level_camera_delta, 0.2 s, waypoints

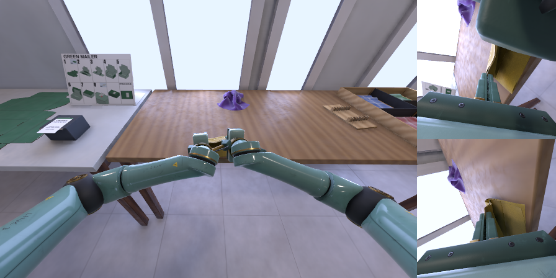R 82 392 434, -11 50 86, 0 86 -50, 2. L -28 392 410, -6 50 86, 9 86 -50, 2. Base. Head 0 42. Camera 450, 0 67 74, 100 0 0

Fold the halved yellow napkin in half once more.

R498488513491500499498 L498488514491501499498 B500500500 E501500
